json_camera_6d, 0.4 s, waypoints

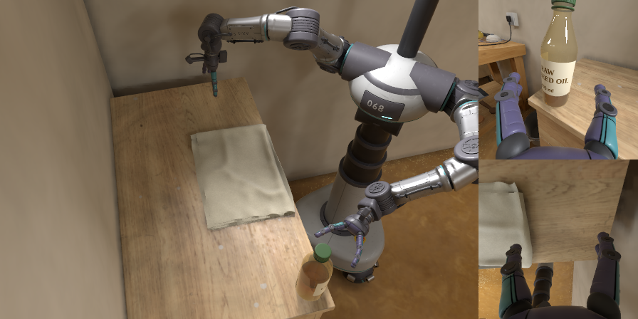R -81 -222 1164, -7 61 79, -29 -77 57, 83, tips 0 -50 96, 8 50 97, -8 49 97. L 213 193 892, -70 59 -40, -71 -55 44, 83, tips 0 49 96, 8 -48 97, -8 -48 97. Camera 1790, 0 -62 -78
{"right": {"position": [-0.081, -0.222, 1.164], "rotation": [-0.954, 0.187, -0.233, -0.289, -0.772, 0.566], "gripper": 0.083, "thumb": [0.000, -0.050, 0.096], "index": [0.008, 0.050, 0.097], "middle": [-0.008, 0.049, 0.097]}, "left": {"position": [0.213, 0.193, 0.892], "rotation": [-0.041, -0.589, -0.807, -0.713, -0.549, 0.437], "gripper": 0.083, "thumb": [0.000, 0.049, 0.096], "index": [0.008, -0.048, 0.097], "middle": [-0.008, -0.048, 0.097]}}

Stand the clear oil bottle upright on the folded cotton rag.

{"right": {"position": [-0.081, -0.221, 1.164], "rotation": [-0.954, 0.187, -0.233, -0.289, -0.772, 0.566], "gripper": 0.083, "thumb": [0.000, -0.050, 0.096], "index": [0.008, 0.050, 0.097], "middle": [-0.008, 0.049, 0.096]}, "left": {"position": [0.183, 0.219, 0.875], "rotation": [-0.041, -0.587, -0.809, -0.712, -0.551, 0.436], "gripper": 0.083, "thumb": [0.000, 0.049, 0.096], "index": [0.008, -0.048, 0.097], "middle": [-0.008, -0.049, 0.097]}}
